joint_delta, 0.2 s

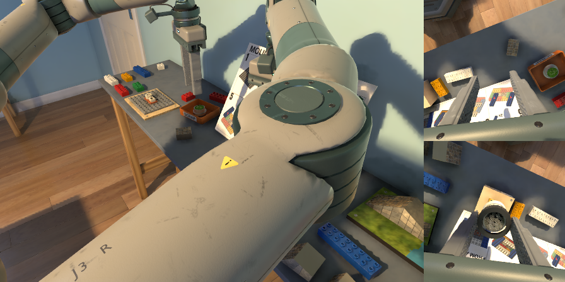R joints 98 -15 -87 48 -84 96 -143, 651 190 180, -2 0 -100, -45 90 1, 58. L joints 115 66 -105 98 101 -97 31, 561 479 208, 0 0 -100, 0 100 0, 56. Torso joints 630. Camera 342 -256 559, 27 77 -58, 92 -38 -6

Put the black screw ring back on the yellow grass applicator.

R500498500496500500498490 L500500500501500500500500
